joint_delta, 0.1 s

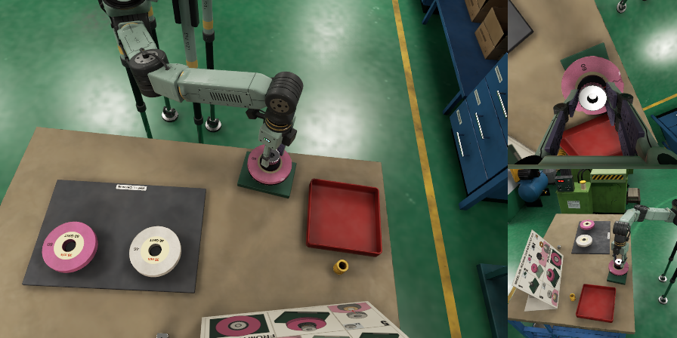R joints -29 108 -82 52 -81 107 -165, 581 532 125, 0 0 -100, -93 37 0, 44. Torso joints 578. Camera 1104 543 951, -49 -5 -87, -22 97 7

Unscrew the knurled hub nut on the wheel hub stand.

R499501500500501501501514
